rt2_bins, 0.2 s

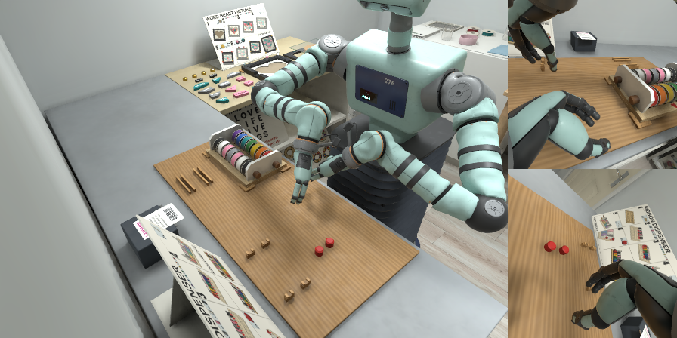R 536 80 108, 14 -16 -98, 76 66 0, 39, tips 13 13 105, 20 65 105, 5 65 105. L 392 12 75, -17 -74 -65, -97 0 26, 30, tips 13 -18 104, 20 -61 106, 5 -61 106. Base. Camera 985 545 704, -44 -65 -62, -80 60 -6

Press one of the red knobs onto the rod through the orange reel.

0 137 166 122 124 126 143 135 128 128 128 128 128 128 128 128 128 128 128 128 128 128 128 160 128 128 128 128 128 128 128 128 128 128 128 128
